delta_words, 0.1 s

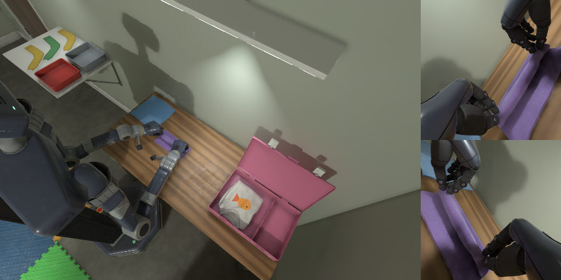R -114 1110 562, 21 93 29, 11 -32 94, 0, tips 15 37 126, 21 52 126, 4 53 126, -12 47 121, -27 49 109. L -252 1111 662, 21 93 29, -86 32 -39, 0, tips 15 -41 125, 22 -56 126, 3 -53 126, -13 -47 122, -28 -49 109. Base. Camera 1161, 5 87 49, 100 -6 0

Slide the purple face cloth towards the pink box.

R left 3 down 6 near 8 tipnear 2 tipleft 1 close 1t502518494i499489496m500496498r500500500l500500500 L left 4 down 6 near 6 tipnear 2 tipleft 1t501486495i499508497m501506497r501500500l500500500 B500500500
